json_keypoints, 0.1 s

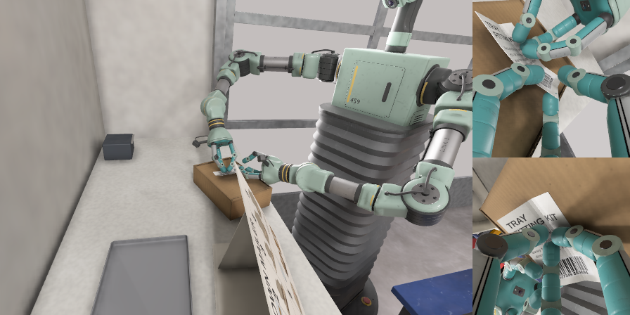R 508 -240 91, 14 63 -77, -92 -20 -33, 5, tips 0 -12 147, 7 5 145, -10 6 146. L 460 -186 114, 24 -94 -24, -20 -29 94, 20, tips 0 16 147, 14 -8 146, -19 -12 147. Base. Camera 1003 422 549, -57 -69 -44, -80 60 8
{"right": {"points": [492.1, -314.9, 183.3, 520.2, -237.1, 95.4, 496.7, -242.1, 87.2], "thumb": [0.0, -11.8, 146.9], "index": [7.2, 4.9, 145.3], "middle": [-10.0, 5.8, 146.5]}, "left": {"points": [431.3, -72.9, 143.0, 455.9, -191.7, 133.3, 463.9, -180.1, 95.4], "thumb": [0.0, 16.1, 146.6], "index": [14.2, -7.9, 146.4], "middle": [-19.1, -11.7, 147.1]}, "base": [0.0, 0.0, 0.000]}

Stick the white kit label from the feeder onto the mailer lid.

{"right": {"points": [491.4, -315.3, 177.0, 525.7, -235.8, 91.6, 489.4, -243.5, 78.9], "index": [27.0, 12.8, 152.3], "middle": [-10.4, 6.2, 146.7]}, "left": {"points": [431.2, -72.4, 143.1, 455.8, -191.0, 132.5, 463.4, -179.9, 96.4], "thumb": [0.0, 15.5, 146.0], "index": [13.7, -8.6, 146.7], "middle": [-17.7, -7.1, 146.0]}, "base": [-0.1, 0.1, 0.000]}
